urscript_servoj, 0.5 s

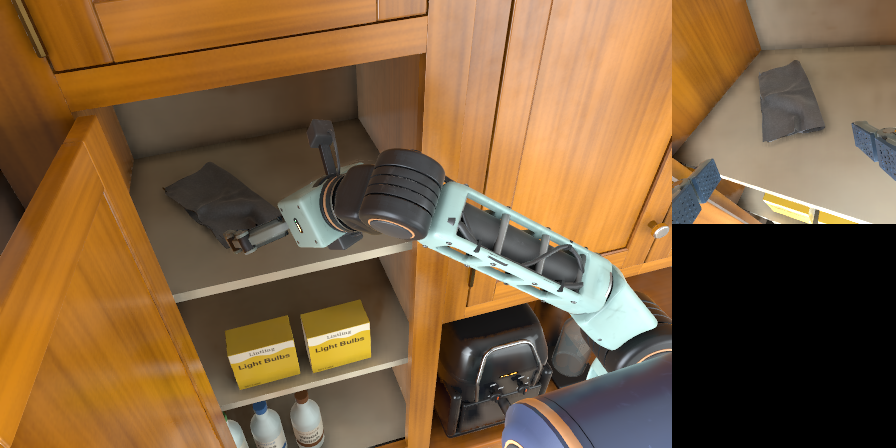R joints 23 9 104 58 -50 80 -143, 375 382 1648, 75 39 -54, 47 -88 1, 138. Torso joints 445. Camera -175 399 2070, 76 -14 -64, -24 -97 -7
servoj([0.4089, 0.1619, 1.8175, 1.0148, -0.8669, 1.3900, -2.4899])
rq_move(0)
set_torso([0.445])

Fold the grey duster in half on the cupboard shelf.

servoj([0.4315, 0.1674, 1.8519, 1.0140, -0.8716, 1.4064, -2.4849])
